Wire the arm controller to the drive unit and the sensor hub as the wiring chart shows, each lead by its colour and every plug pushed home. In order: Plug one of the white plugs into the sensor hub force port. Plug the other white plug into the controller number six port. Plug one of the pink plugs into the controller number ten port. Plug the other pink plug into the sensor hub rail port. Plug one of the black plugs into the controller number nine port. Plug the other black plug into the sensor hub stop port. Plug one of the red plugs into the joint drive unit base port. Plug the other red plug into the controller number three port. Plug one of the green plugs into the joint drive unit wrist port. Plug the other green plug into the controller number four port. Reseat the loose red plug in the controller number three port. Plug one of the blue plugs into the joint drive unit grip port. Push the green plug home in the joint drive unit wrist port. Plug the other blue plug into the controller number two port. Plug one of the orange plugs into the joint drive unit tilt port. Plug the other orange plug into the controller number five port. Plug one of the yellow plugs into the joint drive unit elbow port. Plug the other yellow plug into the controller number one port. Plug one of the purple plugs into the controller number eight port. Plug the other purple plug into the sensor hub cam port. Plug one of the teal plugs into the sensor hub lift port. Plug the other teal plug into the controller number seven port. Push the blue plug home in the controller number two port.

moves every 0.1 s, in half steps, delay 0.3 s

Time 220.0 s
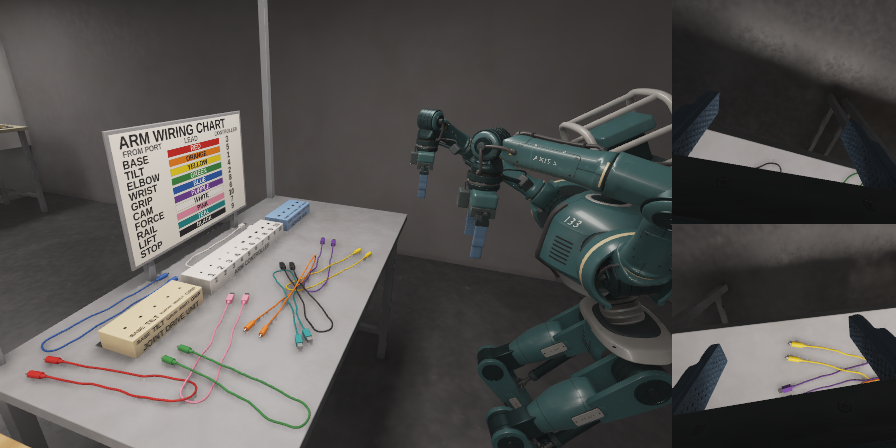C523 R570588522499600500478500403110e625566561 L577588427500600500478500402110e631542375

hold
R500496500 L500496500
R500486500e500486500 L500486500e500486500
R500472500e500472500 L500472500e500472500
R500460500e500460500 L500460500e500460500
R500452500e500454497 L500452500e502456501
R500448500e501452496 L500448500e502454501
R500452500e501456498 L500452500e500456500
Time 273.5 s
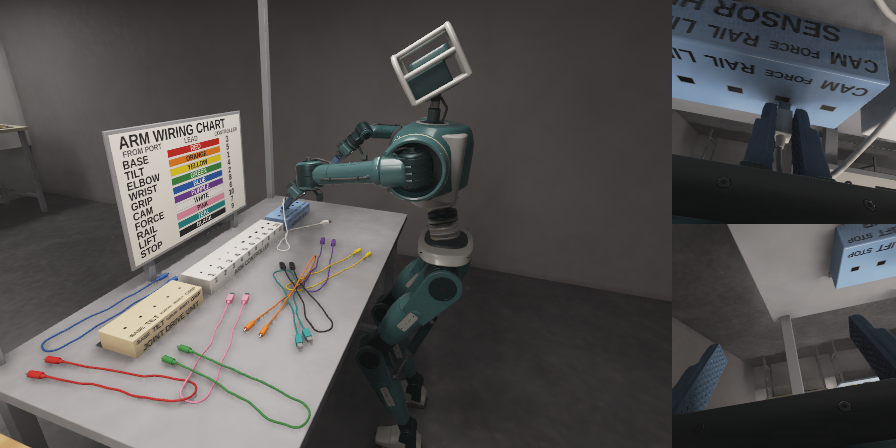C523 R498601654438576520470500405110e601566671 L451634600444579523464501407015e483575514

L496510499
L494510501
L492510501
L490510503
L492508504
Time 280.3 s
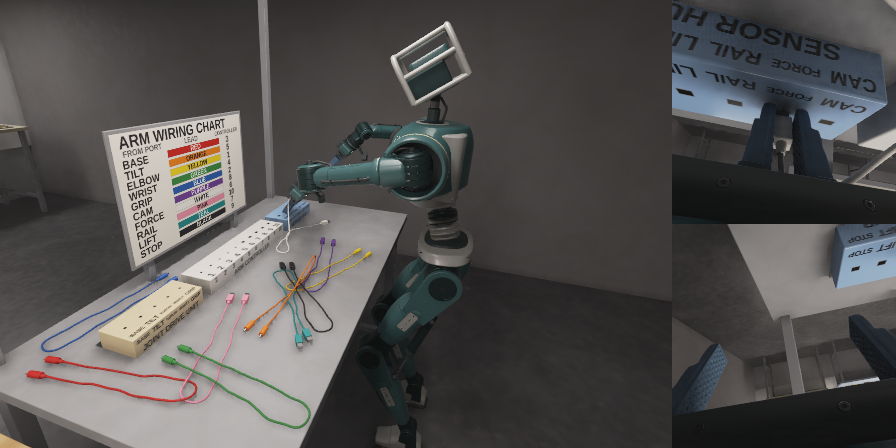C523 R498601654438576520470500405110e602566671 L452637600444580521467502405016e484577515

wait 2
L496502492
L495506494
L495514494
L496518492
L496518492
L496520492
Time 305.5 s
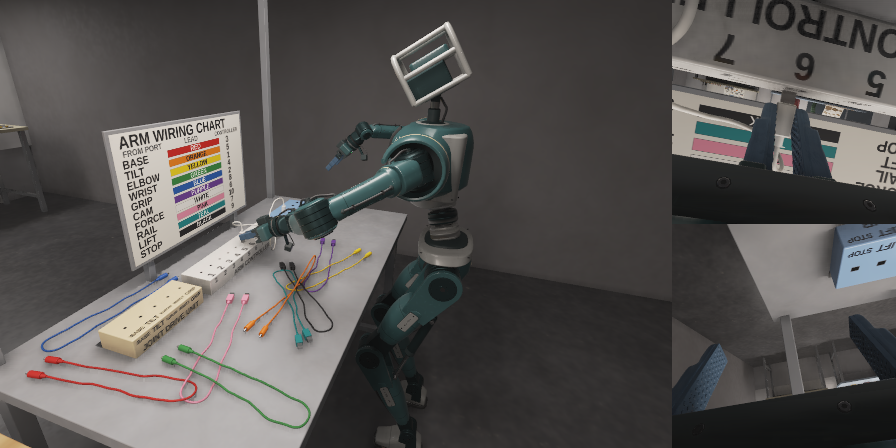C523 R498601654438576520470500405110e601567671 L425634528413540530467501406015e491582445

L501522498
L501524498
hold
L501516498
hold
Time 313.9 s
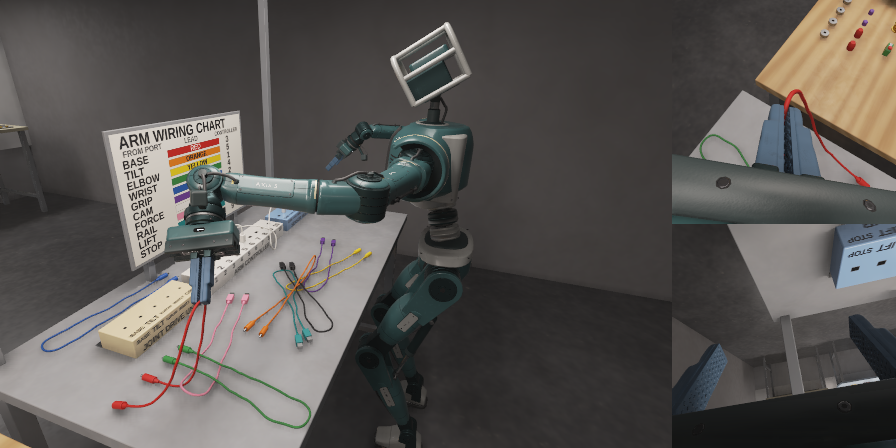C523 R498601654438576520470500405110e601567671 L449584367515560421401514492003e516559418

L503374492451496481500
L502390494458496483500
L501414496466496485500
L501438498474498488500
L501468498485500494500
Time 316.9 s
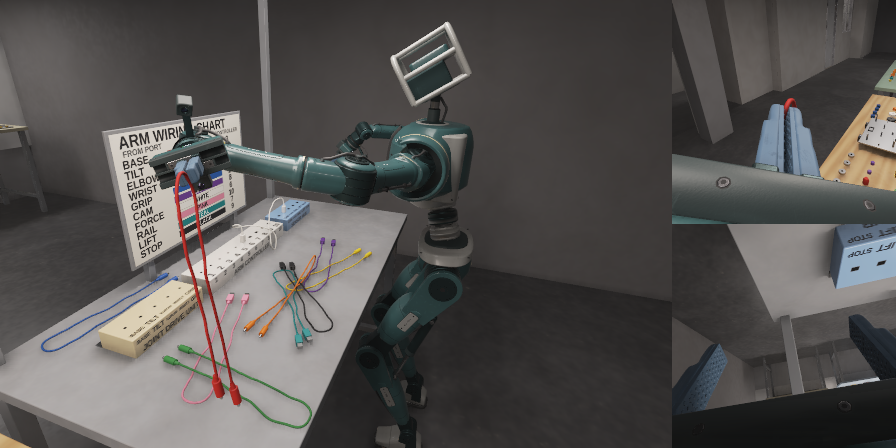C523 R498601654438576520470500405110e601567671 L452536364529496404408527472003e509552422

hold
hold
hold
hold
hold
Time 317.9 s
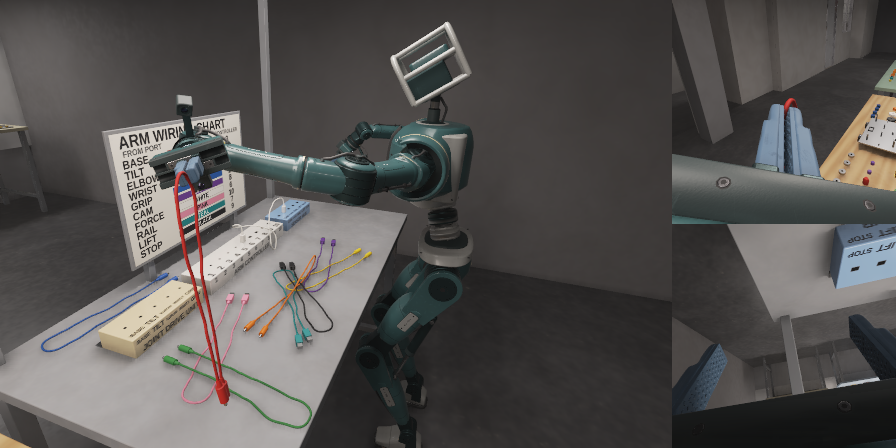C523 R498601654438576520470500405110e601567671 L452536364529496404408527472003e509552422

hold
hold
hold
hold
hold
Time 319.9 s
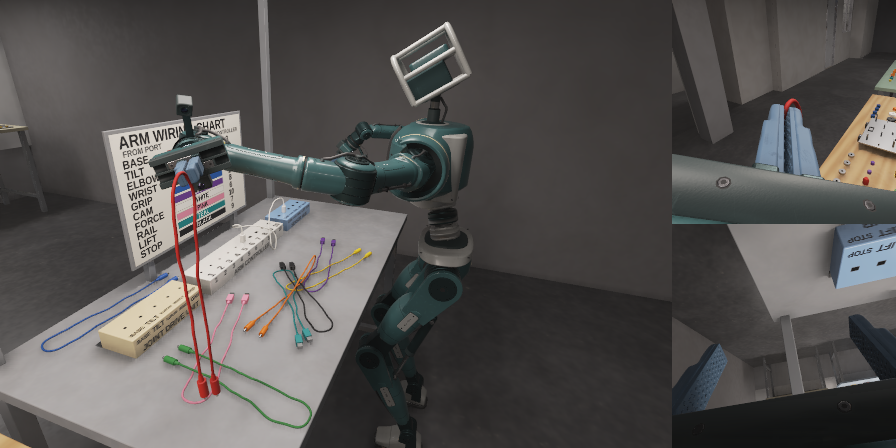C523 R498601654438576520470500405110e601567671 L452536364529496404408527472003e509552422

L409496539507534508500
L392494545506540509500
L381496546503544510500
L379498549500546510500
L387502548496544509500
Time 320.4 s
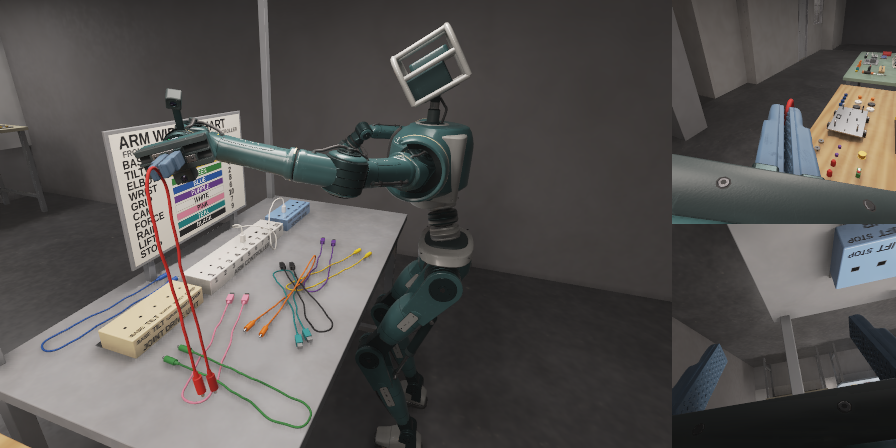C523 R498602654438576520470500405110e601567671 L438535370512502401404524489003e505549426

L411520539491536508500
L437542528492526507500
L469574515494516505500
L495596506496510502500
L518610496e525532469
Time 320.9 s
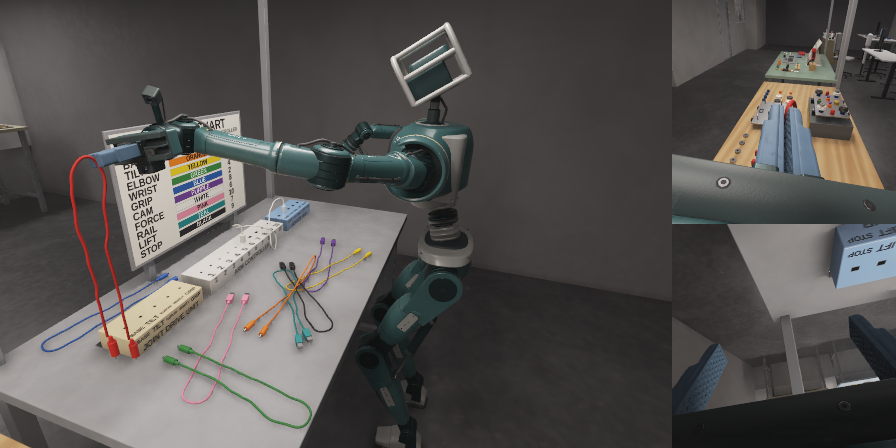C523 R498601654438576520470500405110e601567671 L409536382475500403404517524003e497549434

L534612488e528526469
L546610482
L557606477
L563600475
L566598474
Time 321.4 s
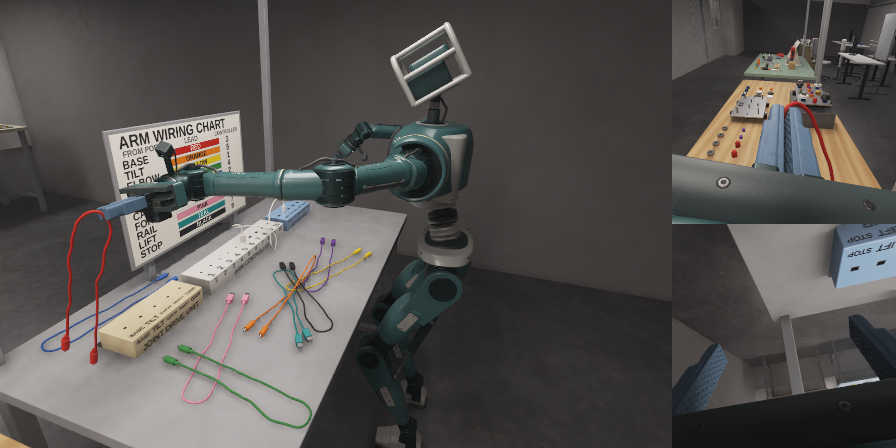C523 R498601654438576520470500405110e601567671 L409561384467496406407515532003e501557428

L569596474
L573598475
L577596473506500499500
L581594471510500497500
L583594472519498494500
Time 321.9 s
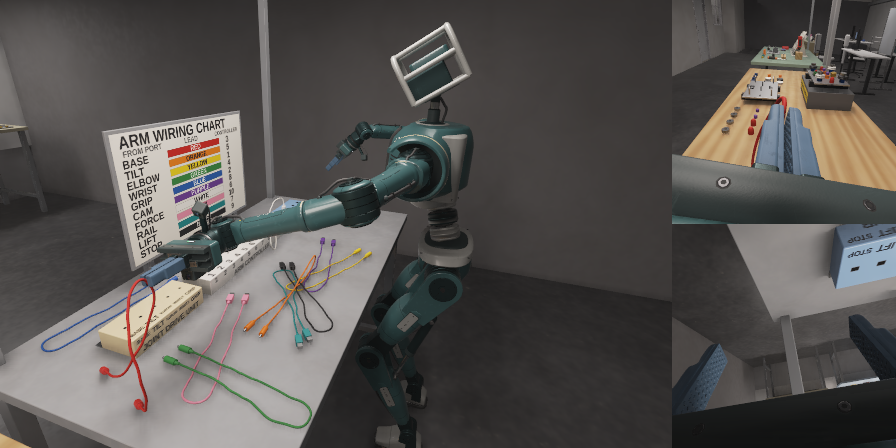C523 R498601654438576520470500405110e601567671 L425587377467496406407516532003e513563419

L585594473527498490500
L586594472537500487500
L587592473541500485500
L585594476544500485500e566490484
L583596479544500485500e561492488
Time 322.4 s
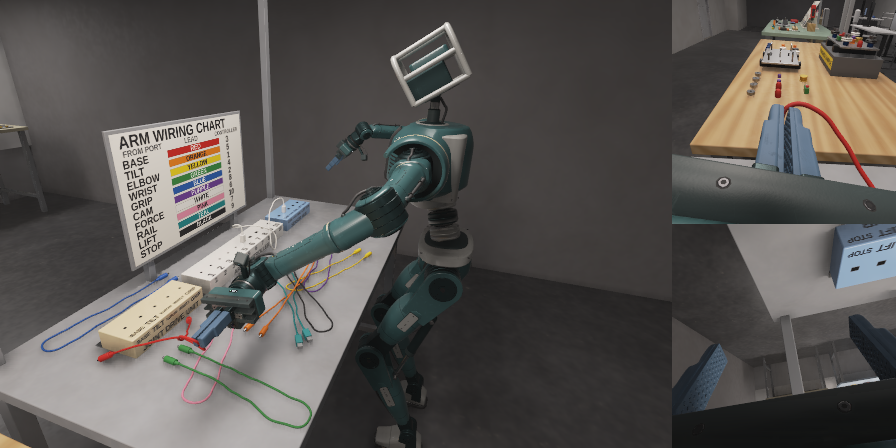C523 R498601654438576520470500405110e602567671 L446613370468509406407515534003e526565413

Re501504498 L579590481542500487500e556496489
L572578484540500487500
L555558486530500490500
L541540488520500493500
L522520494511500496500
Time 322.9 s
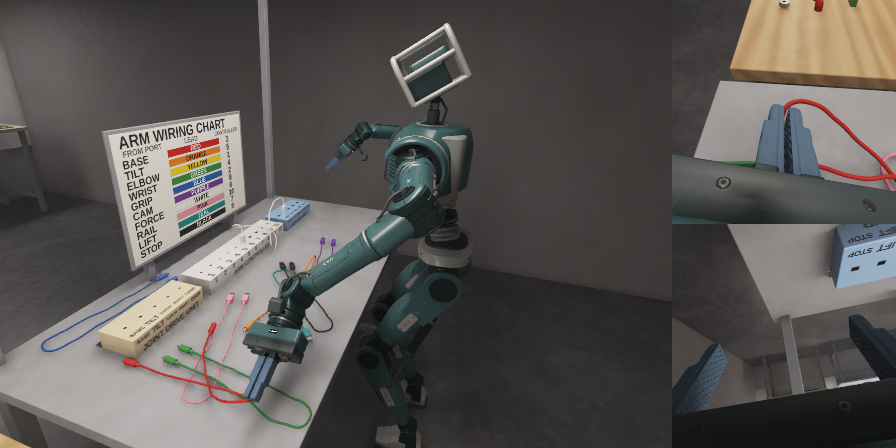C523 R498601654438576520470500405110e601567671 L468637363471547417409514539003e542562409

hold
L500500500
hold
L498500499500500500537
hold
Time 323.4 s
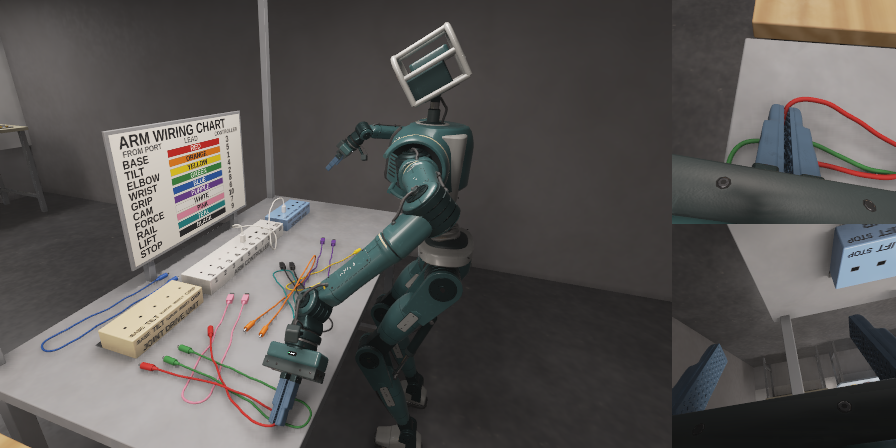C523 R498601654438576520470500405110e601567671 L477646361474562426410512541003e546561408

hold
hold
hold
hold
L502498501
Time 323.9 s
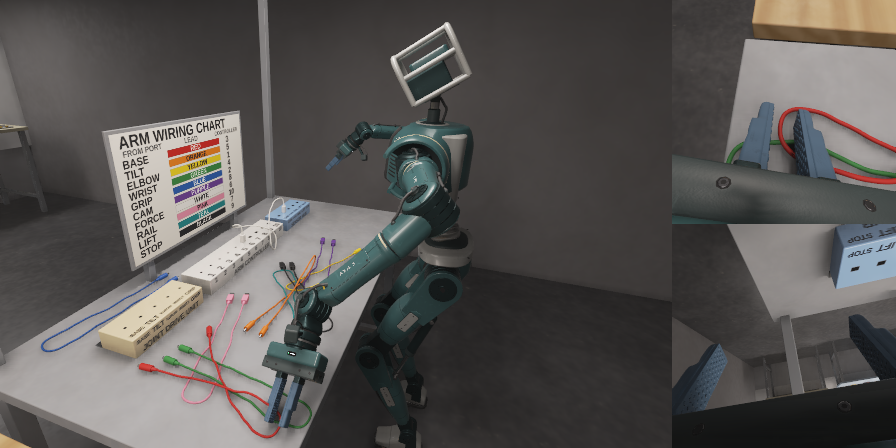C523 R498601654438576520470500405110e601567671 L477646361474562426410512541025e546561408

L504488508
L509474519502498501500
L510460527503496502500
L509450532506494505500
L504444535513488512500e552496501
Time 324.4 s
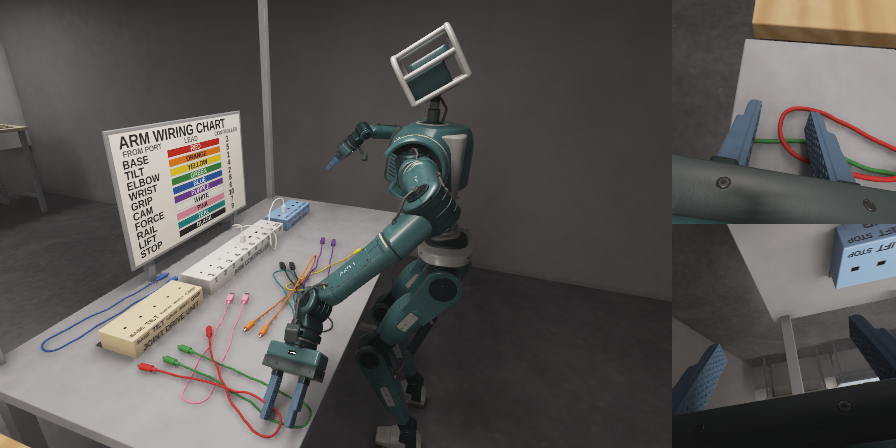C523 R498601654438576520470500405110e601567671 L478645362474562426410512541040e547561408

L500444537522480521490
L489456542533468529500
L477470545539460534500
L467480551542454534500
L465486554543450532500e483524500
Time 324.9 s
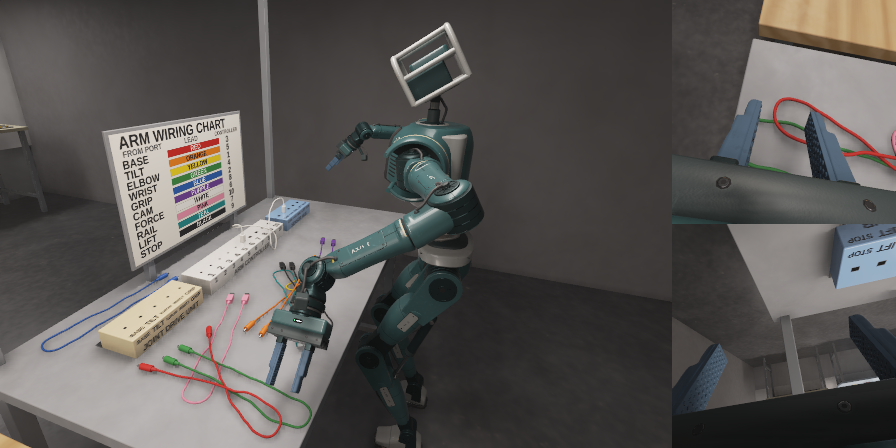C523 R498602654438576520470500405110e601568671 L479632370475567430406500534038e559559408

L464490555542448531500
L463492557543446529500
L466490557544444525500
L468488556543442522500
L468488556541440518500
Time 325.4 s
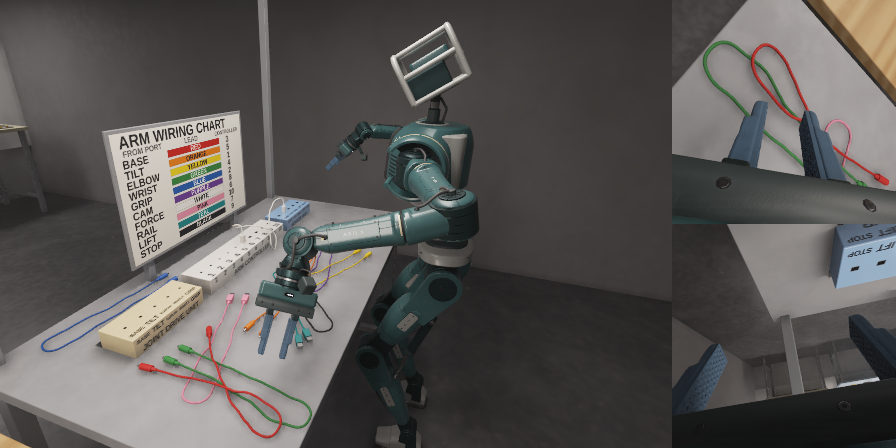C523 R498601654438576520470500405110e601567671 L472627384478583449407467486030e557564408

L467488555541440515500e463512503
L464488555540438513500
L464490555541438508500
L464492555539436504500
L464496555539436501500
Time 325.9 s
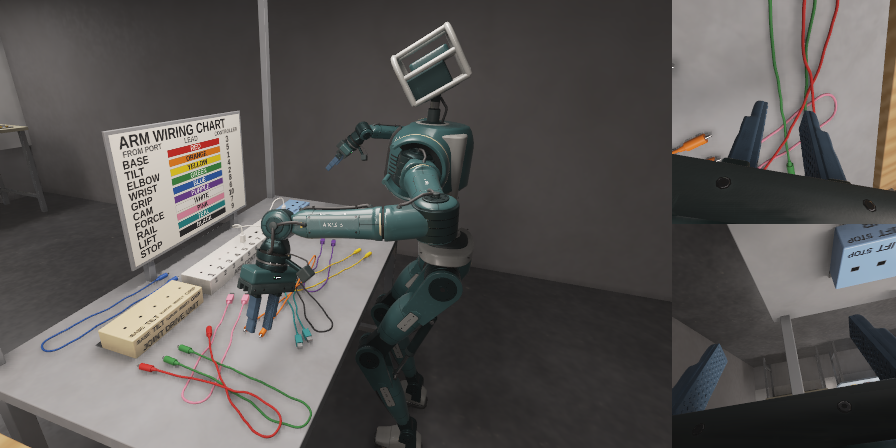C523 R498602654438576520470500405110e601567671 L463624398482595473437468429030e548566408

L464500555538436499500
L464504555538436496500
L466508557536434492500
L466510557537434487500
L467510558536436485500
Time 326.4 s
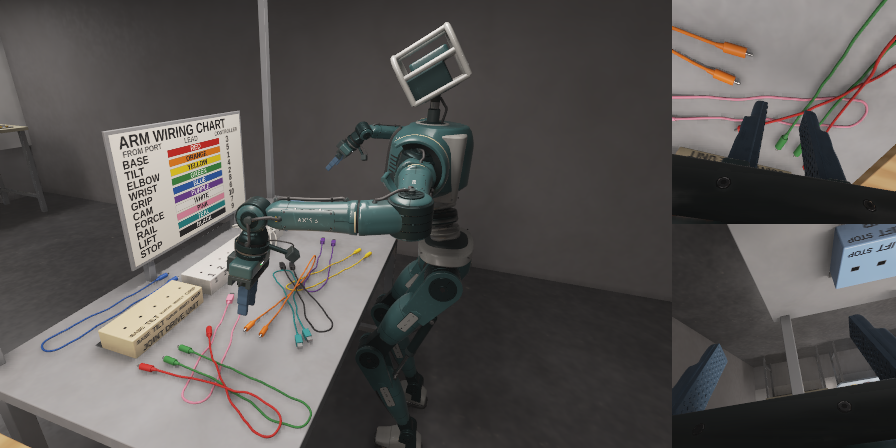C523 R498601654438576520470500405110e601567671 L454622413487599499490498401030e536564410

L467508558536438482500
L466508559534438478500
L464506558533438475500
L466504557531438471500
L467504555532440467500
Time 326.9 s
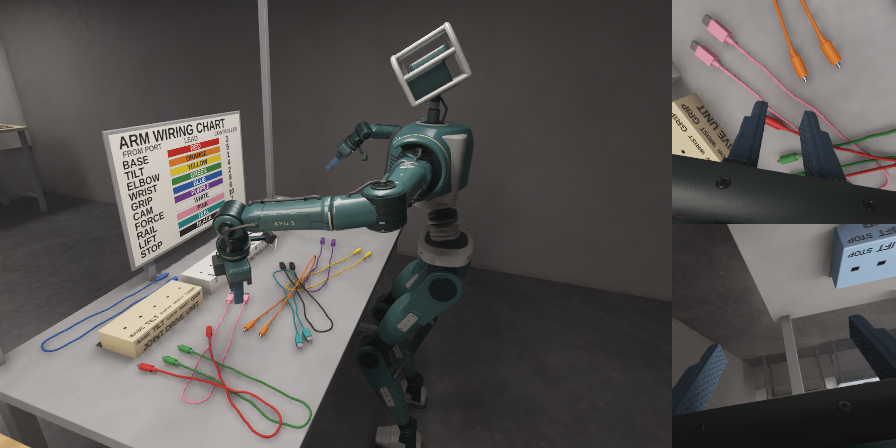C523 R498601654438576520470500405110e601567671 L445625428492596526548526416030e524562414

L466510557532444464500e446500532
L467518555532446464500e446502532
L473528550526450465500
L482536541522458467500
L489538532519468471500
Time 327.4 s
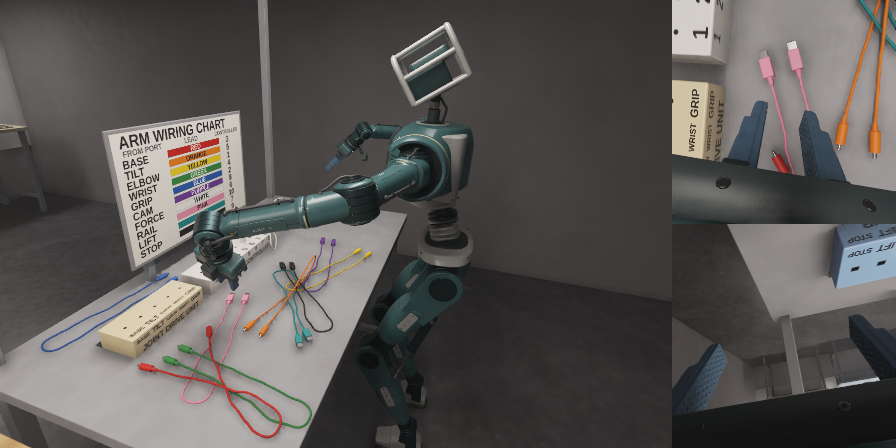C523 R498601654438576520470500405110e601567671 L436626444497586550590524464030e510562421

L493532520514478481500
L497518510507488490500
hold
hold
hold
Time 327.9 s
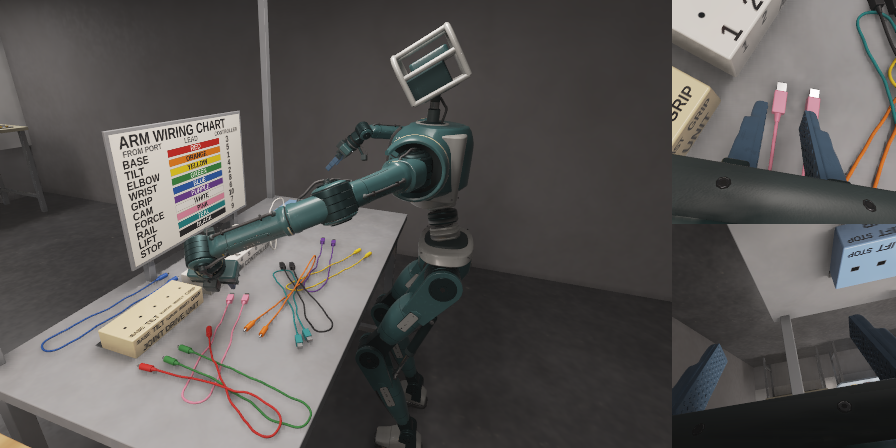C523 R498601654438576520470500405110e601567671 L431635454500576565600500500030e501567429

L498522509e500520503
L497544518502498501500e497530508
L497558525e496538512
L497556528500498503500e497536510
L499546522e501530508
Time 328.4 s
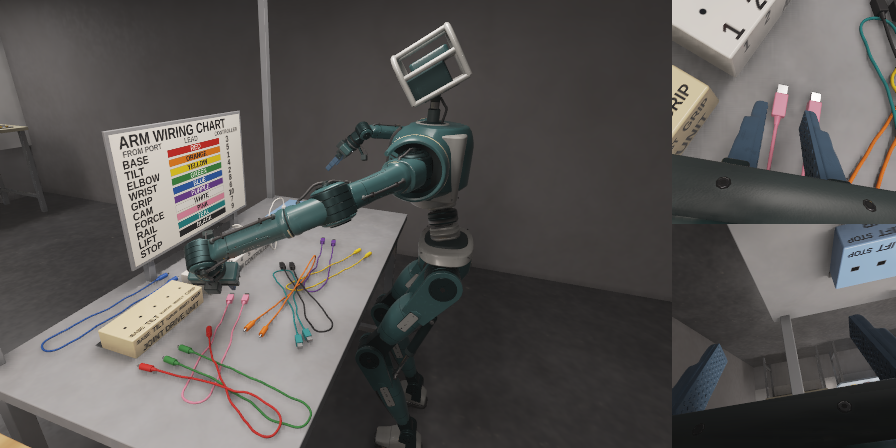C523 R498601654438576520470500405110e601567671 L431636454500575566600499501030e500568429

L500530513
L498514506
L499504502
hold
L499502502500498500470
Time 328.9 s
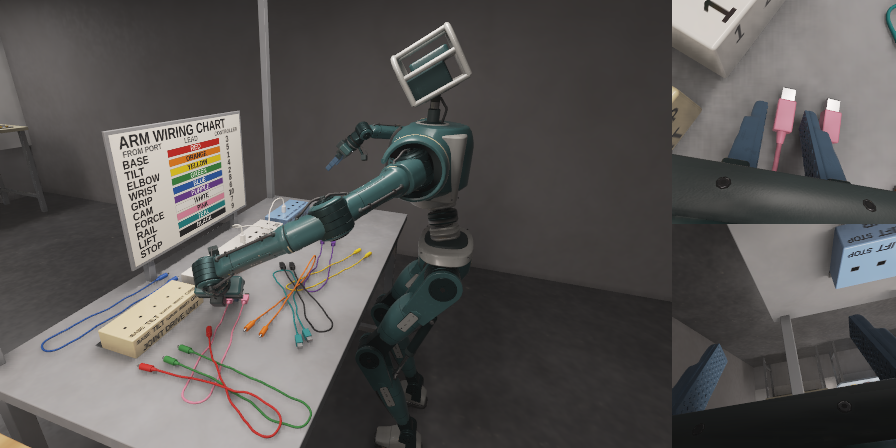C523 R498602654438576520470500405110e601567671 L431649460498575567600500503030e499577432

hold
hold
hold
hold
L499502502
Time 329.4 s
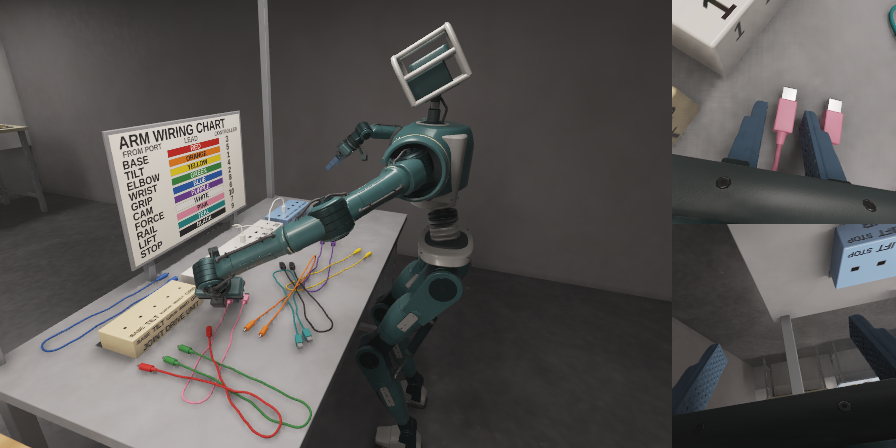C523 R498601654438576520470500405110e601567671 L431650460497575567600500504031e500577432

hold
hold
hold
hold
L501488498499502502500
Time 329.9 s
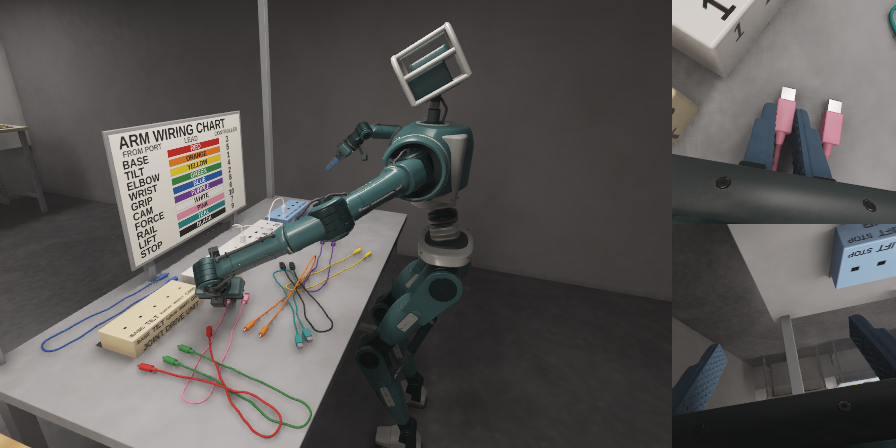C523 R498601654438576520470500405110e601567671 L431650460497575567600500504015e500577432

L502472497499504504500
L504456501498504509500
L510450510496508515500
L519446534494516525500
L529448559489522534500
L538454580485528544500
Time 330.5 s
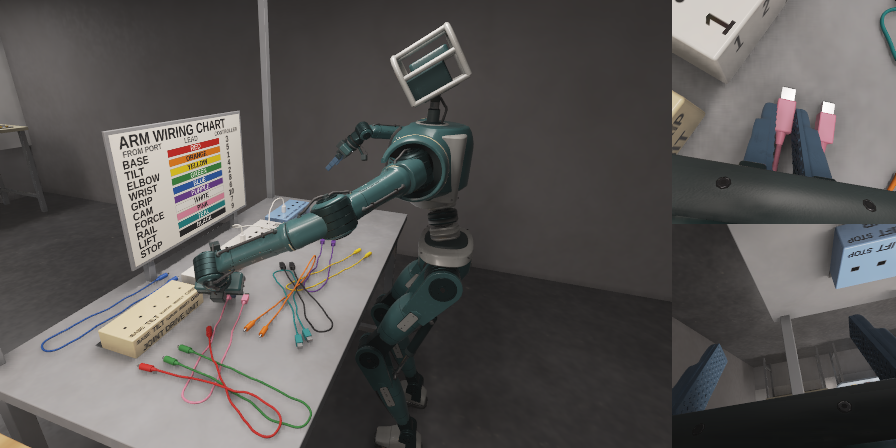C523 R498601654438576520470500405110e601567671 L431645460496575566600503502015e502574429

L545458593482534551500
L547458602478538553500
L546458606476538552500
L546460609475538551500
L545464608472538551500
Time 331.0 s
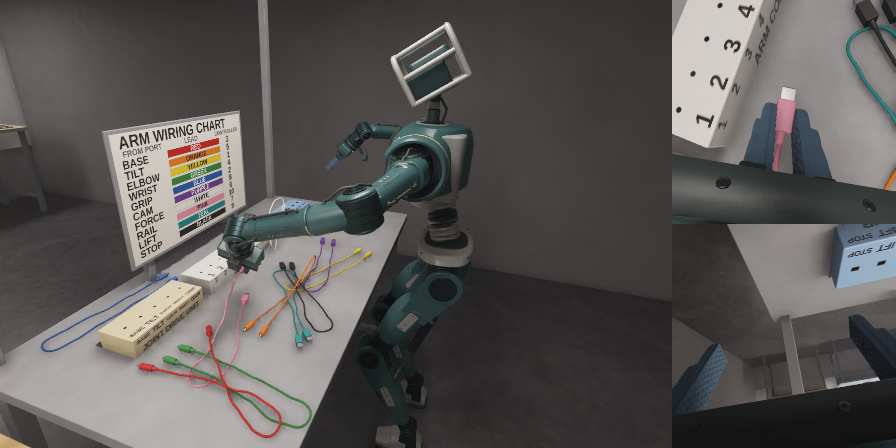C523 R498601654438576520470500405110e601567671 L439632476483579559591535479015e515566418

L539470611470538550500
L531476613467538548500e438502536
L520484617464538548500
L511490623461538549500
L507498625461536546500
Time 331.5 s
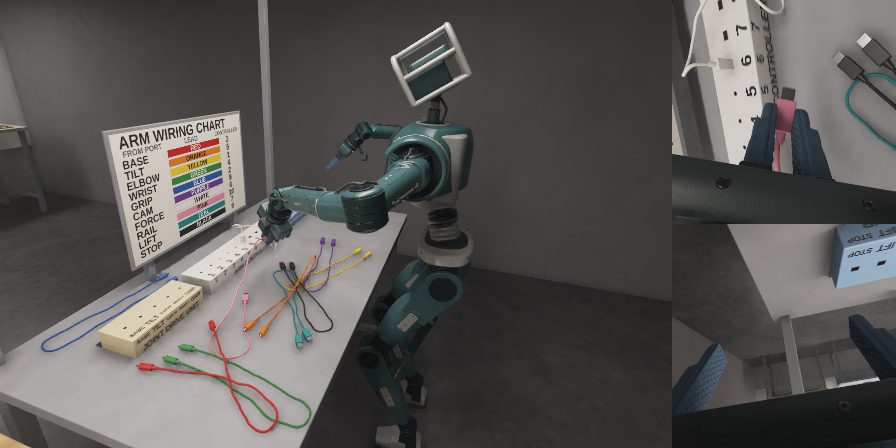C523 R498601654438576520470500405110e601567671 L451623504464580549553560441015e515565418

L504498625459534545500e396510627
L503496624458534543500e407502643
L501494620456532542500e424498650
L495502611458528536500e444496646
L486510599462526531500e464496633
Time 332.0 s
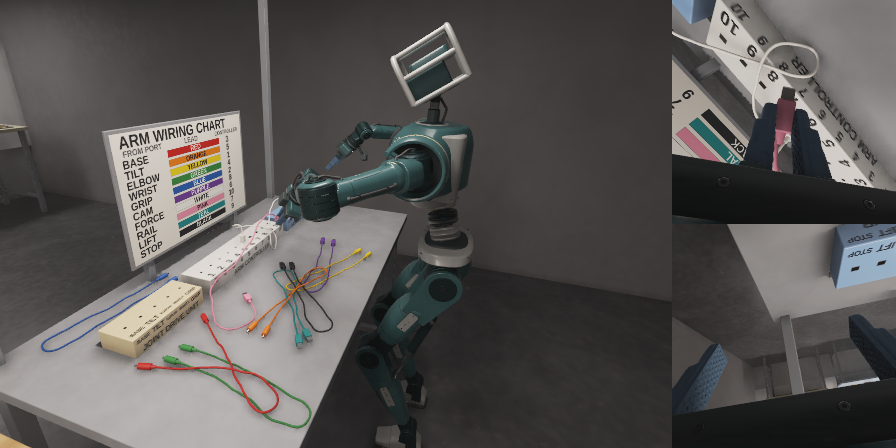C523 R498601654438576520470500405110e601567671 L455620536445575537504547412015e490568442

L472522574469520525500e481498600
Re502494501 L463530550478514516500
L464530528486510509500
L472524517491506506500
L484514508
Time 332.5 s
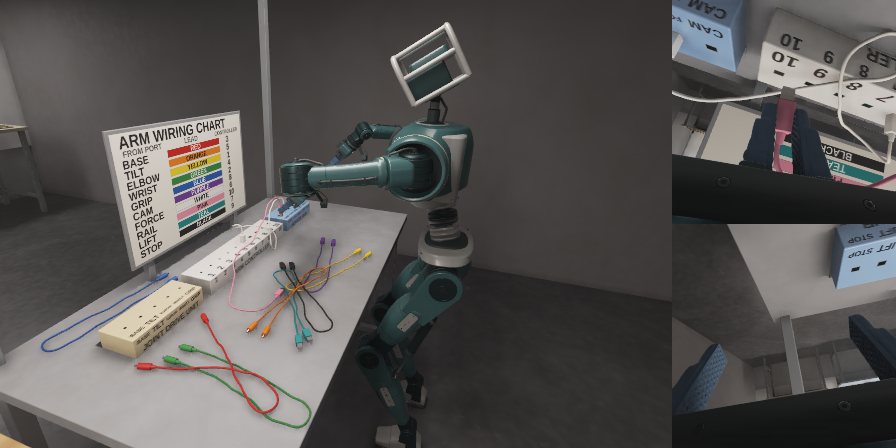C523 R498602654438576520470500405110e601568671 L453621562432567528473512404015e477567477

hold
L498500499
hold
hold
hold
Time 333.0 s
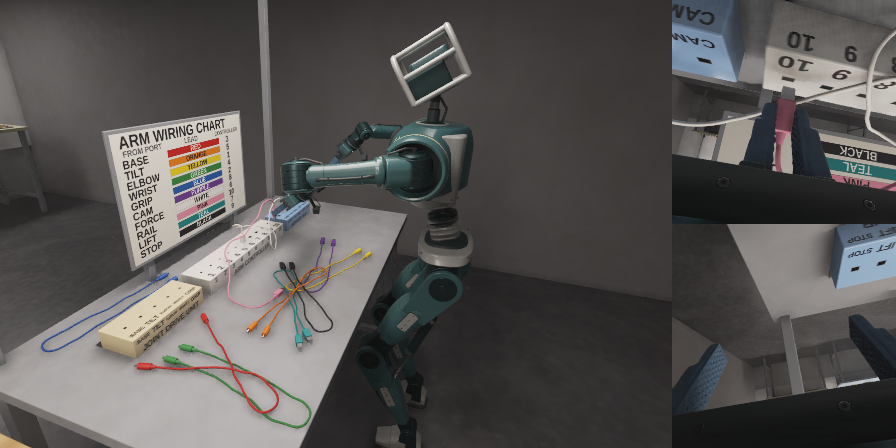C523 R498602654438576520470500405110e601567671 L446627568428565525467500406015e476568483

L493506502
L486512505
L481516506499500502500
L480518507
L481516506
L482510507
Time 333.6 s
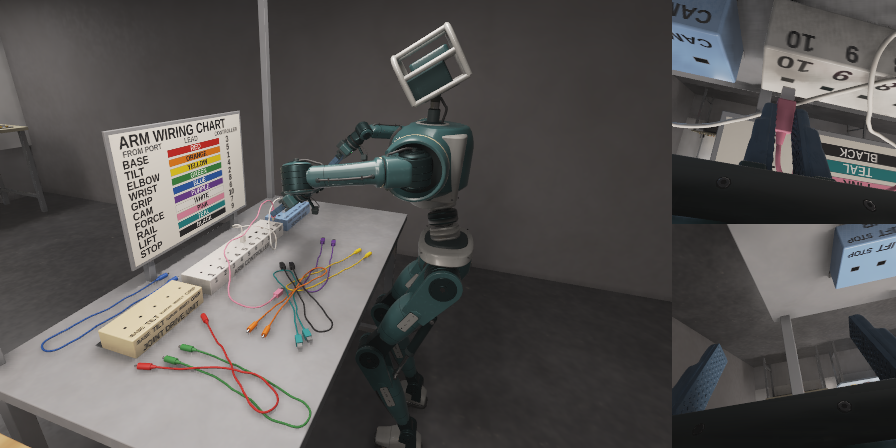C523 R498601654438576520470500405110e601567671 L444628568428565525468501405015e476569484

L486506505
L492506504
L497510500
L501510498
L498510499
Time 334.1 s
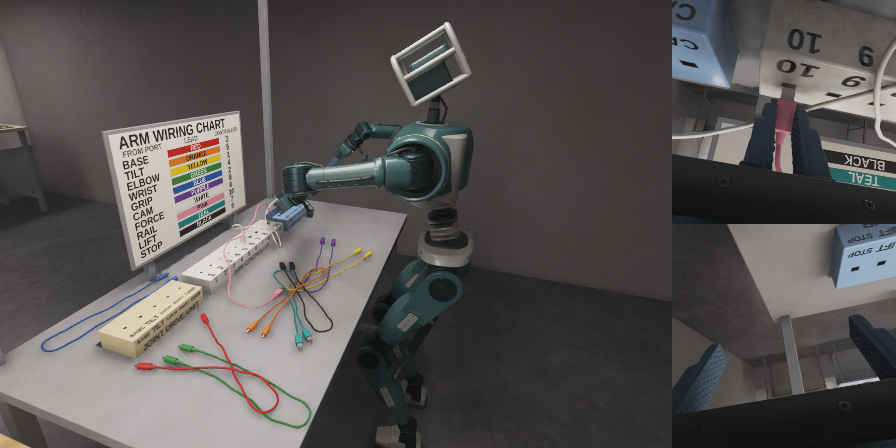C523 R498601654438576520470500405110e601567671 L440632570428565525468500405015e477571485

L496510499
L497510500
L498514499500498500500
L500518500
L500522497
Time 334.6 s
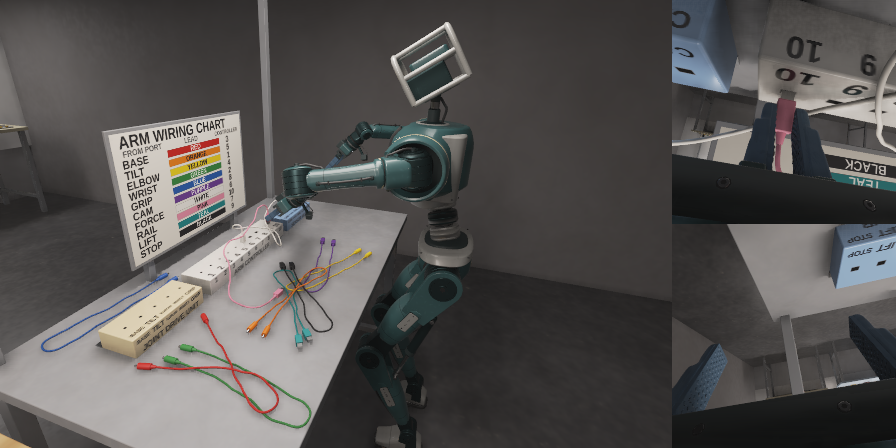C523 R498601654438576520470500405110e601567671 L439634570428564525467500405015e477573486

L500526497e500504503
L500526497
L500520497
hold
hold
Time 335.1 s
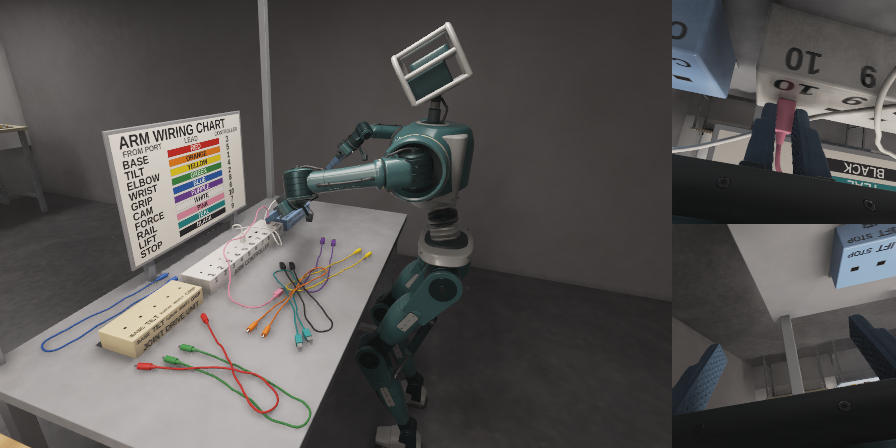C523 R498601654438576520470500405110e601567671 L439636570427563525468500405015e477574486

L497502500500500500500
hold
hold
hold
L500500500
hold
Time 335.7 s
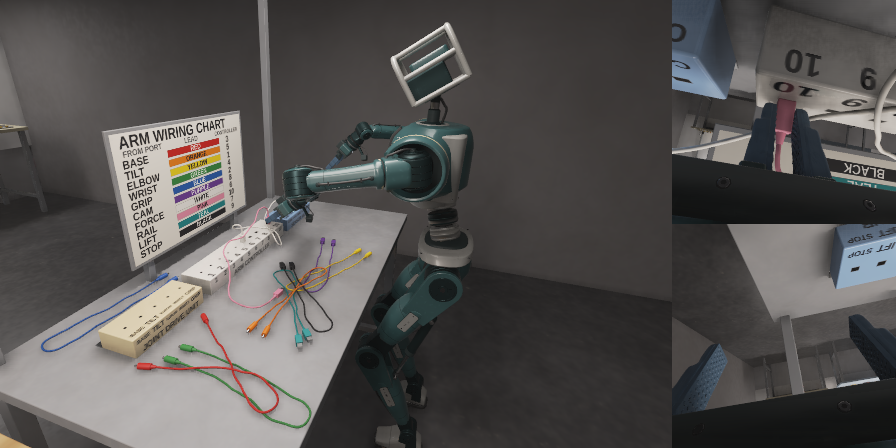C523 R498602654438576520470500405110e601567671 L439636570427563525468500405015e477574486

hold
hold
L500500500500500500515
hold
hold
hold
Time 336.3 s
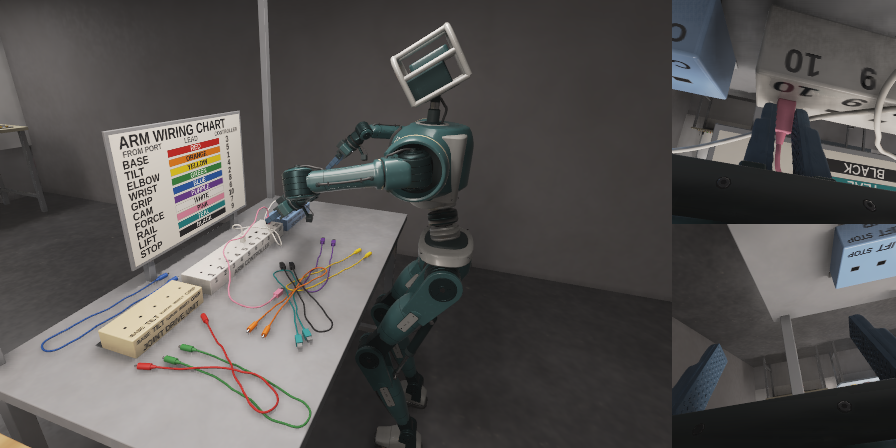C523 R498601654438576520470500405110e601567671 L439636570427563525468500405015e477574486

L501500498
L511498496498500496500
L524492491499500494500
L538474486502498494500
L548458479505496494500
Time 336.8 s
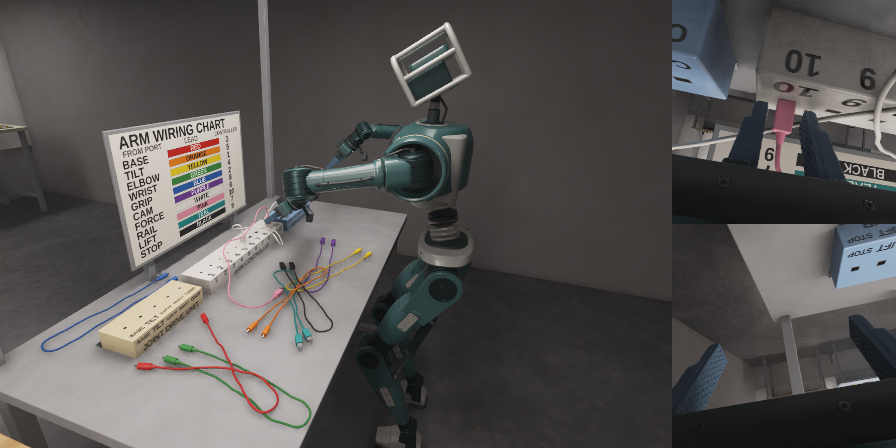C523 R498601654438576520470500405110e601567671 L440636570427563525468500405030e477574486

L555450466512494487500e500474453
L557454447518490479500e505478429
L546464422527484467500e517484393
L529478400533478459500e533488368
L516486385535474453500e552486352
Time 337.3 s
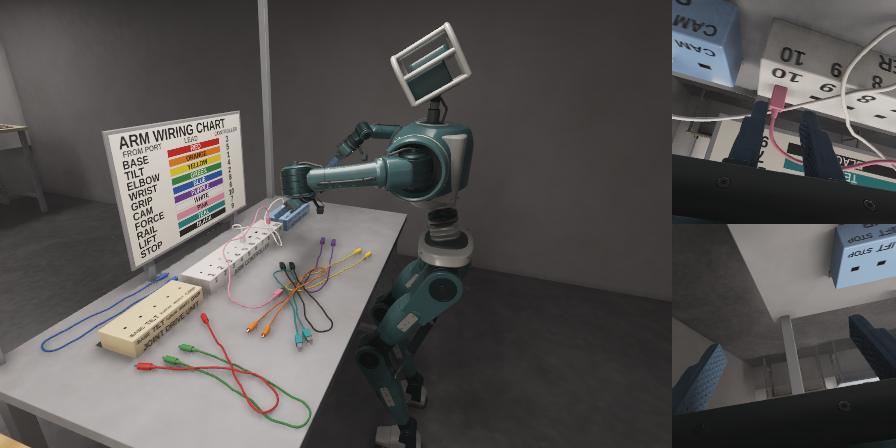C523 R498601654438576520470500405110e601567671 L450628565431567526470506405030e477570479

L509490377535472449500
L505490372534470448500
L504494371531470445500
L501496371527468443500
L499500370526468442500
